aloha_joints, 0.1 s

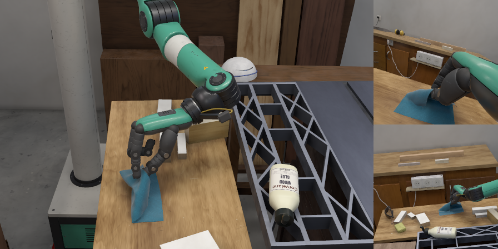R joints 64 33 56 -64 -90 116, 168 -688 69, -33 -43 -84, -92 -7 39, 0, tips 21 47 153, 25 64 154, 9 56 79. Camera 256 -1467 718, 1 83 -56, 100 0 2
[1.116, 0.569, 0.982, -1.119, -1.578, 2.020, 0.00, 0.021, 0.047, 0.153, 0.025, 0.064, 0.154, 0.009, 0.056, 0.079]

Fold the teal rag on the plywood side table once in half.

[1.159, 0.531, 1.050, -1.026, -1.536, 2.009, 0.00, 0.023, 0.062, 0.147, 0.027, 0.052, 0.149, 0.009, 0.056, 0.079]
